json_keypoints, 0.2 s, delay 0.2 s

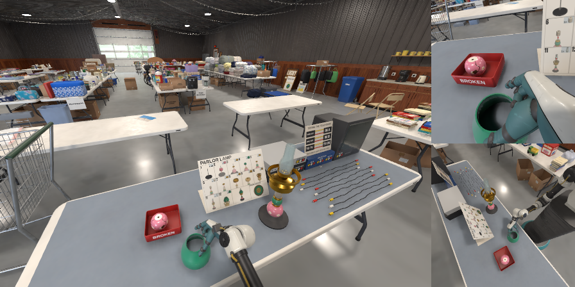R 499 -144 834, 12 70 -71, 99 -17 0, 69, tips 15 -10 123, 15 104 124, 6 44 74, -10 41 66, -21 39 60. Base. Camera 80 -40 1530, 81 -35 -47, -40 -92 0
{"arm": {"points": [484.9, -227.8, 919.0, 455.6, -136.7, 834.0, 543.3, -151.8, 834.2], "thumb": [15.1, -10.2, 123.5], "index": [15.1, 103.8, 124.3], "middle": [6.1, 43.6, 73.9], "ring": [-9.7, 40.6, 66.2], "little": [-21.5, 39.2, 59.5]}, "base": [0.0, 0.0, 0.000]}

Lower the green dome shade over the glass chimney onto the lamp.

{"arm": {"points": [486.8, -216.1, 902.9, 457.4, -125.0, 817.9, 545.3, -140.3, 818.0], "thumb": [15.2, -10.2, 123.5], "index": [15.1, 103.8, 124.4], "middle": [6.1, 44.0, 73.6], "ring": [-9.8, 40.5, 65.4], "little": [-21.3, 39.2, 59.6]}, "base": [0.1, -0.1, 0.000]}
